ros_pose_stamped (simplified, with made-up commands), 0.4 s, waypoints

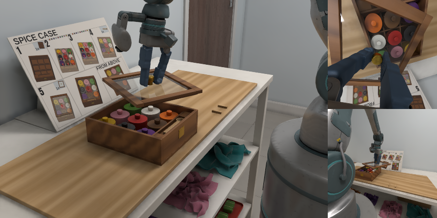R 494 184 951, 5 16 -99, 29 94 17, 23. Base. Camera -175 806 1270, 63 -66 -41, -72 -69 0
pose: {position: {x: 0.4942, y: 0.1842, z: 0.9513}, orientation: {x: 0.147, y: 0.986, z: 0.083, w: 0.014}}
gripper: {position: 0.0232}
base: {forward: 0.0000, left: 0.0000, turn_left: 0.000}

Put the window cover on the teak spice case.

pose: {position: {x: 0.4573, y: 0.2334, z: 0.9519}, orientation: {x: -0.017, y: 0.996, z: 0.088, w: -0.006}}
gripper: {position: 0.0094}
base: {forward: 0.0001, left: -0.0001, turn_left: 0.000}
